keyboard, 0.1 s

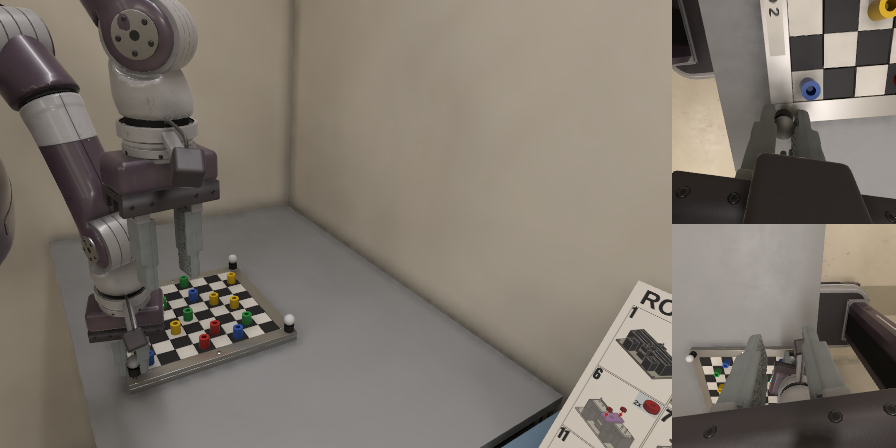R -155 241 429, 0 100 0, -72 0 -69, 34. L -270 484 571, -6 99 16, 95 1 32, 18. Base. Camera 533, 3 39 92, 100 -7 0

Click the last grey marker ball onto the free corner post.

L> f1 x18
